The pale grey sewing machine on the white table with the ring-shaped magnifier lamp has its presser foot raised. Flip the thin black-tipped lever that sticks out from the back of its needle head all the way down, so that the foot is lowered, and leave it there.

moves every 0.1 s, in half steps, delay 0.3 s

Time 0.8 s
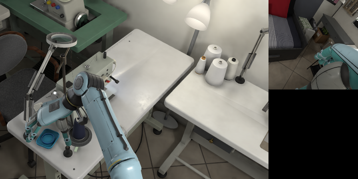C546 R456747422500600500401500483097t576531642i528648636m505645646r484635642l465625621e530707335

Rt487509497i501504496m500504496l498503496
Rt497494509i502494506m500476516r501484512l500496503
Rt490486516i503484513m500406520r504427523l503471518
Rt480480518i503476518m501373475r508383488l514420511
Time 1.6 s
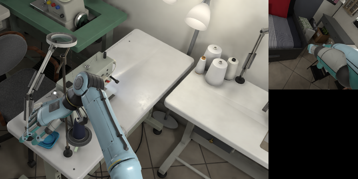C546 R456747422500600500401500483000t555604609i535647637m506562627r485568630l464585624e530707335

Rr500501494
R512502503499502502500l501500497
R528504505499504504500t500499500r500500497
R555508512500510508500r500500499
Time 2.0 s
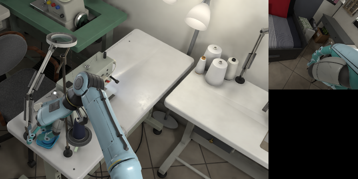C546 R456747422500600500401500483000t539594612i534631644m506548577r488544574l474544567e530707335

R579510521499514512500
R603512533498516516500
R617512543497518518500
R623510553500520516500
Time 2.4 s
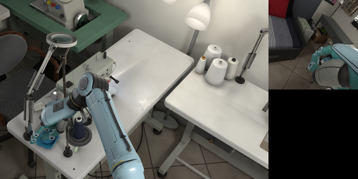C546 R462748424497600500401497487000t539593613i534631645m506548576r488544570l474544565e533707331

R623508561500520516500
R619508568500518515500
R612510577500518515500
R606512583501518513500
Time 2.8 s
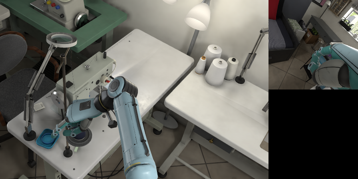C546 R481749431486599500401486498000t539593613i534631645m506548576r488544570l474544565e535707330

R601516590501518513500
R593522596501520513500
R585528601503520511500
R576536606503520511500
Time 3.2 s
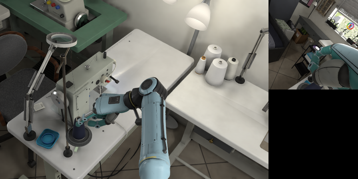C546 R498750442477597501403477507000t539593613i534631645m506548576r488544570l474544565e537707335

R566542610503520511500
R555550614503520511500
R547554613504520509500
R541560614504520509500
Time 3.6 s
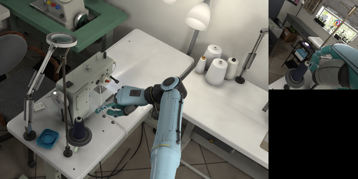C546 R514755462469595506407469519000t539593613i534631645m506548576r488544570l474544565e542711352

R536562615504520507500
R530566615506522508500
R526566616506522508500
R524568616506522508500
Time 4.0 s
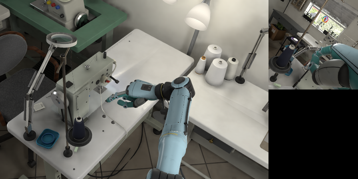C546 R522764481464593511412463529000t539593613i534631645m506548576r488544570l474544565e547716367

R522568615504520507500
R522568615504520507500
R520566615505520505500
R519568617507520506500
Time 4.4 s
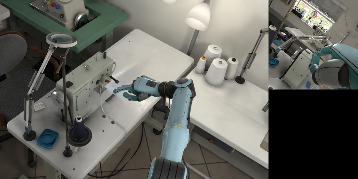C546 R527775501462591518418458539000t539593613i534631645m506548576r488544570l474544565e551724380

R517568616507520506500
R515570616507520506500
R512572613507520506500
R505572607507520506500
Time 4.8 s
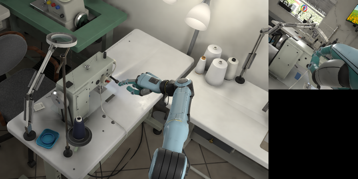C546 R531786521461589524425454547000t539593613i534631645m506548576r488544570l474544565e554734395

R498572597505518505500
R491566582505514503500
R487562567505512503500
R483552551
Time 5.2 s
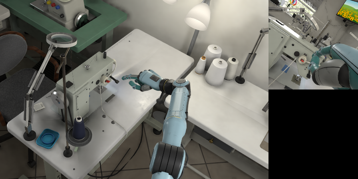C546 R534799540460587530432450554000t539593613i534631645m506548576r488544570l474544565e556745407

R482542537504506501500
R484528523504504501500
hold
hold
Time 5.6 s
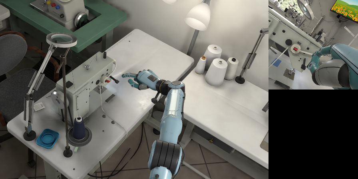C546 R532809552461585534436448557000t539593613i534631645m506548576r488544570l474544565e555753414

hold
R498502501
R491508504
R484516506
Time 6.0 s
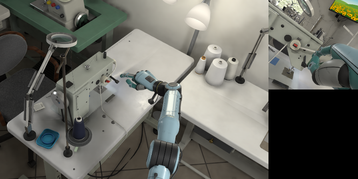C546 R531811554461585536438447557000t539593613i534631645m506548576r488544570l474544565e555754415

R477526509
R475532510
R477536509
R481536508
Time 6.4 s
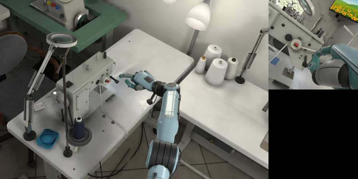C546 R529814555461585536438447557000t539593613i534631645m506548576r488544570l474544565e554755416

R491534504
R498534501
R501534498
R500538500
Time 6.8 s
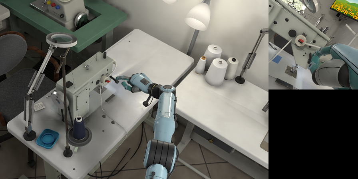C546 R525820556461585536437447557000t539593613i534631645m506548576r488544570l474544565e552758418

R495540503i500499500
R492540506
R487536509i500498500
R485536511
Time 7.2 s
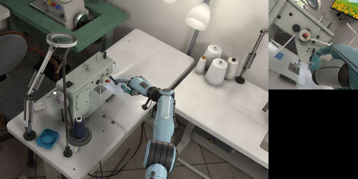C546 R525825556461585536438447557000t539593613i534632644m506548576r488544570l474544565e552760419

R480532513
R478526513i500499501
R478522515
R480518513
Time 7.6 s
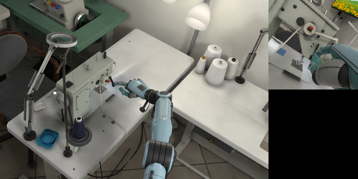C546 R523832558461585536438447557000t539593613i534630644m506548576r488544570l474544565e551764422

R485510511i500501500
R490504508
hold
hold
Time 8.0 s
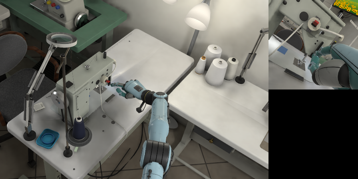C546 R519836560461585536437447557000t539593613i534630645m506548576r488544570l474544565e550767424

Ri500501499
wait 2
R513494491
R528486480
R550470466
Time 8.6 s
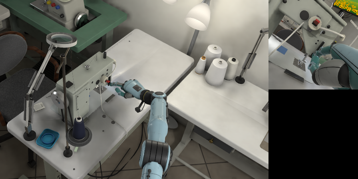C546 R518836561461585536438447557000t539593613i534630644m506548576r488544570l474544565e550768424

R563452455
R574432447
R578418446
R573416451498500499500
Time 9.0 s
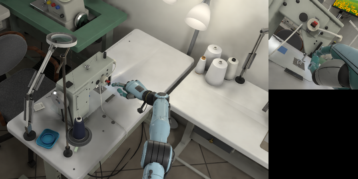C546 R524833557461585536438447557000t539593613i534631644m506548576r488544570l474544565e553763420

R563422456
R543440468
R530458479
R515478489
